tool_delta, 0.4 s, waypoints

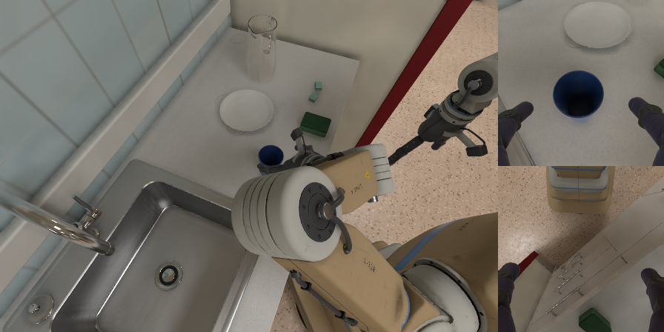R 384 520 322, 0 100 0, -93 0 -37, 126, tips 0 -74 146, 0 74 147. L 79 587 359, -35 71 61, 87 0 49, 102, tips 0 59 146, 0 -60 147. Camera 1636, -1 87 49, 100 1 0

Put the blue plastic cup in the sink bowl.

R500500500500500500500 L495498520500499500489t500496500i500507500
